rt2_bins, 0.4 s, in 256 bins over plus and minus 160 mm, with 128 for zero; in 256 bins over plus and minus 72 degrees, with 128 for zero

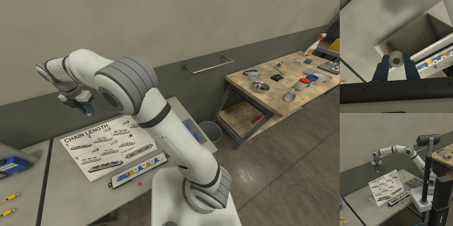R 410 515 1195, 1 1 -100, -10 -99 -1, 27. Base. Camera 0 144 1635, 64 -5 -77, -8 -100 0

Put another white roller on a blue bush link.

0 58 97 96 128 128 145 209 128 128 128
